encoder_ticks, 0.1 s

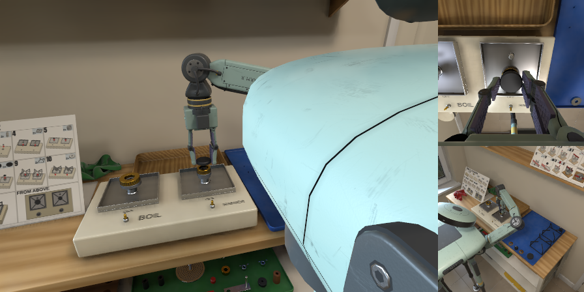R joints 31 115 -71 101 -61 102 74, 627 194 150, 0 0 -100, 5 -100 0, 42. Torso joints 581. Base. Camera 6 233 443, 91 -13 -39, -15 -99 -4
2405,3356,1242,3194,1353,3211,2888,42,581,0,0,2048

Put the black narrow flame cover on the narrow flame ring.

2406,3353,1238,3202,1350,3204,2895,38,581,0,0,2048
